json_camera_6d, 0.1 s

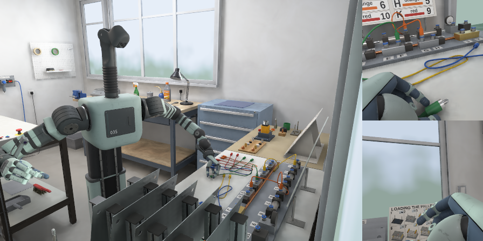R -376 150 679, 92 39 11, 21 -23 -95, 17, tips 13 19 105, 13 60 105, 5 37 62, -8 34 55. L 159 296 1339, -32 86 -39, -86 -10 50, 8, tips 14 -25 104, 13 -55 105, 5 -37 62, -8 -34 56. Base. Camera 632, -1 -97 -25
{"right": {"position": [-0.376, 0.150, 0.679], "rotation": [0.340, -0.893, 0.294, 0.212, -0.231, -0.949], "gripper": 0.017, "thumb": [0.013, 0.019, 0.105], "index": [0.013, 0.060, 0.105], "middle": [0.005, 0.037, 0.062], "ring": [-0.008, 0.034, 0.055]}, "left": {"position": [0.159, 0.296, 1.339], "rotation": [-0.394, -0.498, -0.773, -0.861, -0.096, 0.500], "gripper": 0.008, "thumb": [0.014, -0.025, 0.104], "index": [0.013, -0.055, 0.105], "middle": [0.005, -0.037, 0.062], "ring": [-0.008, -0.034, 0.056]}, "base": [0.000, 0.000, 0.000]}

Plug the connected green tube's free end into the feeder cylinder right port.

{"right": {"position": [-0.376, 0.150, 0.679], "rotation": [0.340, -0.894, 0.293, 0.212, -0.230, -0.950], "gripper": 0.017, "thumb": [0.012, 0.019, 0.104], "index": [0.013, 0.060, 0.105], "middle": [0.005, 0.036, 0.062], "ring": [-0.008, 0.034, 0.054]}, "left": {"position": [0.159, 0.297, 1.340], "rotation": [-0.394, -0.496, -0.774, -0.861, -0.096, 0.500], "gripper": 0.012, "thumb": [0.012, -0.022, 0.105], "index": [0.012, -0.056, 0.105], "middle": [0.005, -0.037, 0.062], "ring": [-0.008, -0.034, 0.055]}, "base": [0.000, 0.000, 0.000]}
